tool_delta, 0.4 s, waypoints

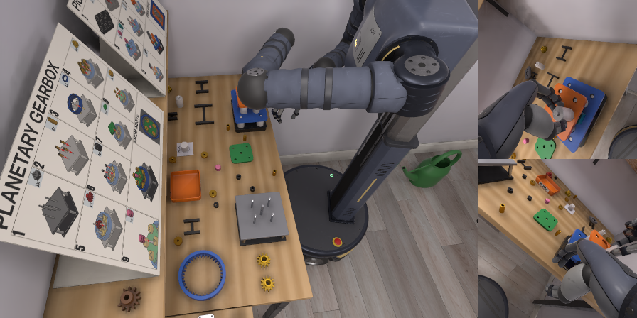R 204 838 763, 0 100 0, -97 0 -25, 40, tips 15 19 124, 24 74 125, 6 74 125, -10 40 66, -22 40 59. L 84 763 837, 12 98 -16, 92 -17 -34, 20, tips 15 -29 124, 24 -64 126, 6 -63 124, -10 -43 56, -22 -42 51. Base. Camera 1710, 2 83 56, 100 -3 0

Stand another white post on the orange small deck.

R499499499500500500501t500500500i500501501m500500500r500500500l500500500 L502503502506497499485t502485496i499508498m500504498r500500500l501501502 B500500500
